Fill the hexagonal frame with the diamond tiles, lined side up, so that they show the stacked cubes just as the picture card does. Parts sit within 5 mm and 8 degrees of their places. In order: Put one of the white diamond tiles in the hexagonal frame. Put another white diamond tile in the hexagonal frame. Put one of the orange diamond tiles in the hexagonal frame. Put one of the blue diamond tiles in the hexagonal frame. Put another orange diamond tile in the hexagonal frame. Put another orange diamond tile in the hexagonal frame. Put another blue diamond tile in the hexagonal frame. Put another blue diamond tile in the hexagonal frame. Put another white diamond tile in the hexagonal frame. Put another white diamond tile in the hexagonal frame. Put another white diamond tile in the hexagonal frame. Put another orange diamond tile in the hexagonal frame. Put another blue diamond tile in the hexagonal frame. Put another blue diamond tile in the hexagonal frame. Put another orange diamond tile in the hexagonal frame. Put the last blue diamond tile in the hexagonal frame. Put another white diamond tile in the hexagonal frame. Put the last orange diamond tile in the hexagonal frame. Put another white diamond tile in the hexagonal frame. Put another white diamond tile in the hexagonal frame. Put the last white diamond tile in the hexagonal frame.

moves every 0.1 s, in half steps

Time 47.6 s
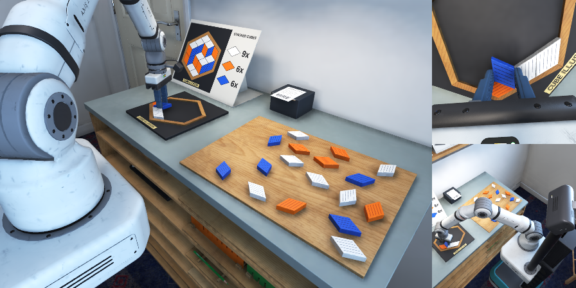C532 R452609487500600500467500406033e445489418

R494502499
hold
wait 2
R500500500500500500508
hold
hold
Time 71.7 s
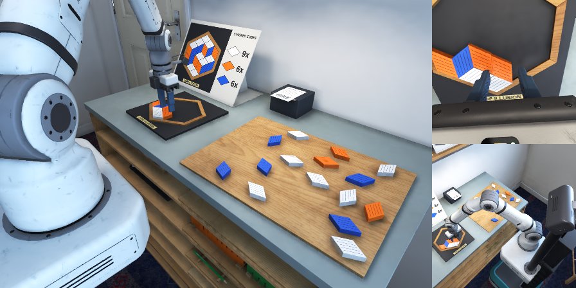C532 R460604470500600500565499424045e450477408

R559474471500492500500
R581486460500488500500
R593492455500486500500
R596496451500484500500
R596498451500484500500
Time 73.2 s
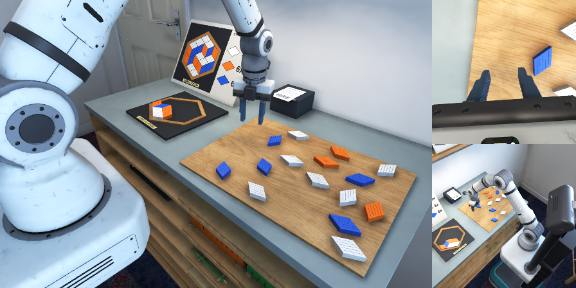C532 R533600432500600500591500460045e489474387

R574510463500490500500
R565518468500492498500
R544530476500494498500
R528536486
R513538493
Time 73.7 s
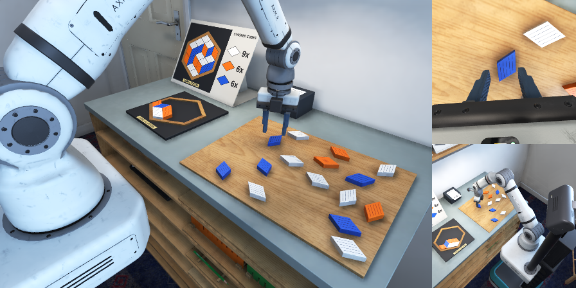C532 R547605425500600500594500466045e498481384

R504532499
R500522502
R500512502
hold
hold
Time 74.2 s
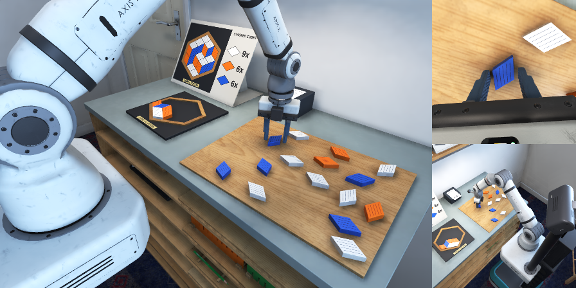C532 R548612425501600500594499466045e500484385

hold
R498500500500498500497
hold
R500500498500500500497
hold
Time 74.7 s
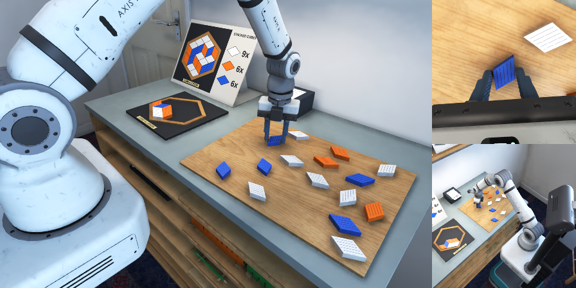C532 R548612425501600500594499466040e500484385

R500498500500500500497
hold
R500500500500500500497
hold
R500500500500500500497
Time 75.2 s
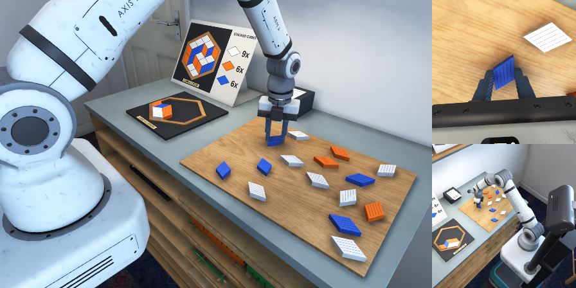C532 R548612425501600500594499466034e500484385

hold
R500500500500500500497
hold
R500500500500500500497
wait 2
R500494500
R500486500
R498472500
R494462501500502500500
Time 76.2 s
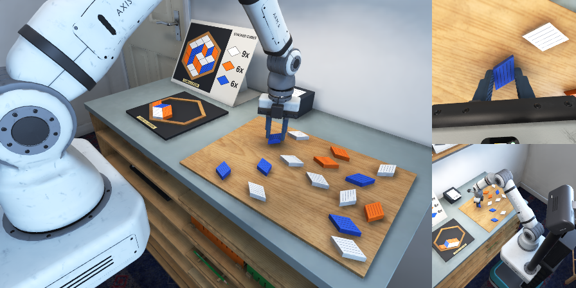C532 R548609425501600500594499466033e499482385

R479454509500504500500
R459456517500506500500
R437466528500510500500
R422480535500514500500
R414492539500516500500
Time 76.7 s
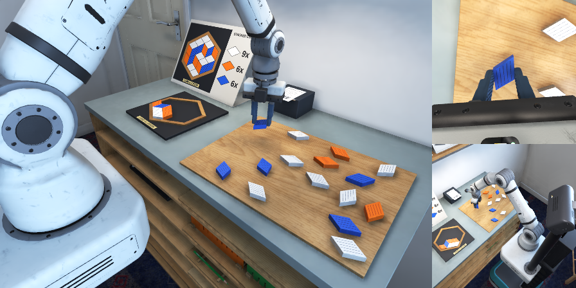C532 R535599431501600500591499459033e490474385

R410496540500516502500
R407500541500516502500
R407500541500518500500
R407502541500518500500
R407500541500518502500
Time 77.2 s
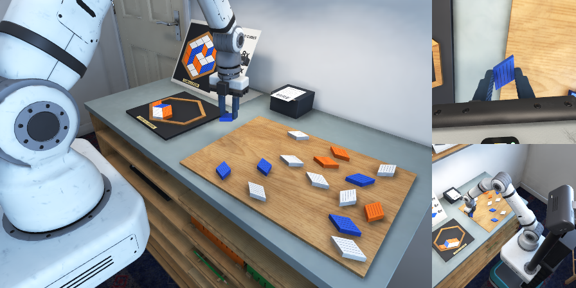C532 R513599441501600500584499446033e477471392

R407500543500518502500
R407498543500518500500
R409498542500518500500
R410498540500518502500
R418500536500514502500
